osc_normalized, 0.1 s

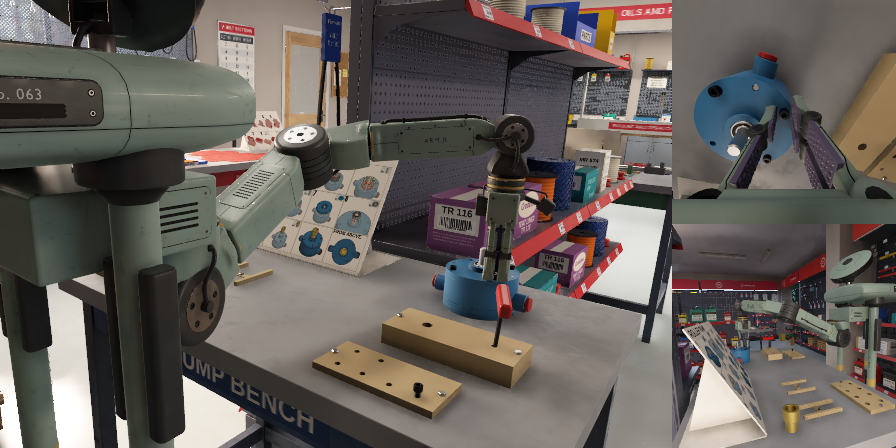R 755 -245 99, 1 0 -100, -95 -31 -1, 18. Base. Camera -161 -561 399, 78 58 -24, 61 -79 3

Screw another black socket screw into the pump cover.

[0.000, 0.000, 0.000, 0.000, 0.000, 0.000, 1.00, 0.000, 0.000, 0.000]
